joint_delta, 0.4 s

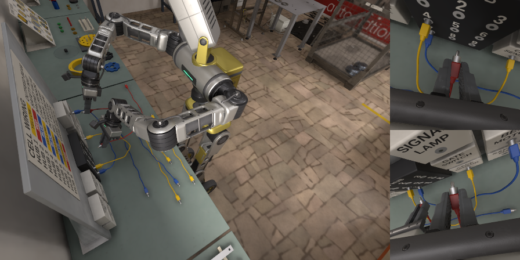R joints 104 47 -102 105 -99 62 -110, 529 -161 1062, 44 19 -88, -9 -96 -25, 13. L joints 94 6 -109 87 -119 72 -84, 526 -24 969, 53 5 -84, 9 -100 0, 13. Torso joints 465. Base. Camera 486 563 1743, -37 -47 -80, -84 53 8

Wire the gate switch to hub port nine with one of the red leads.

R421485469430471397413487 L402416460332455399437487 T502 B500500500
